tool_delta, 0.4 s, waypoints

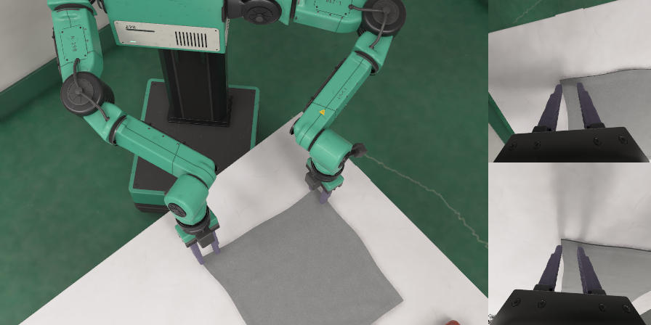R -72 1331 379, 15 97 -21, 83 0 56, 30. L 180 1333 526, 0 100 0, 55 0 -83, 30. Camera 2104, 1 91 41, 100 -1 0

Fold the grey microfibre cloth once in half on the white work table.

R503501515500499500500 L501502515499500500500
